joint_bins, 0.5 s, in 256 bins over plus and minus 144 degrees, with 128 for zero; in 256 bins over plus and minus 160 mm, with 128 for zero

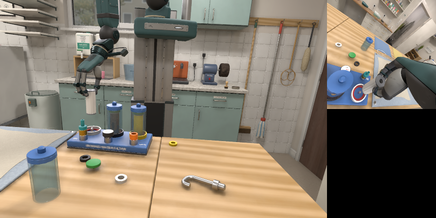R joints 36 58 126 -41 0, 419 -241 186, 0 0 -100, 81 -58 0, 26, tips 15 25 124, 21 68 125, 4 66 125. Torso joints 980. Base. Camera 1137 -35 325, -96 9 -26, 8 100 5

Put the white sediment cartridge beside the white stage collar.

121 127 119 138 128 31 128 129 128 128 127 127 128 128 128 128 128 128 128
